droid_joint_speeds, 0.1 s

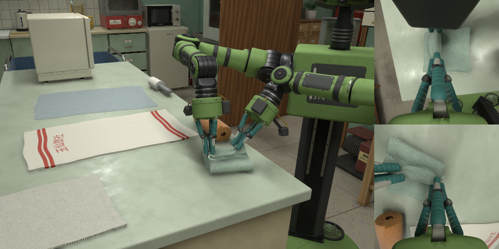R joints -39 104 43 118 100 -69 -51, 444 -318 56, 26 18 -95, 97 -6 25, 8. L joints 93 -13 -90 99 -127 76 -101, 399 -250 63, 51 -43 -74, -62 -78 3, 8. Torso joints 584. Camera 1226 -96 466, -87 -32 -38, -35 94 0

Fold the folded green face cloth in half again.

[0.09, -0.37, -0.09, 0.26, -0.23, -0.12, 0.01, 0.96, -0.08, -0.23, -0.13, 0.04, -0.15, 0.10, 0.27, 0.95, -0.001]
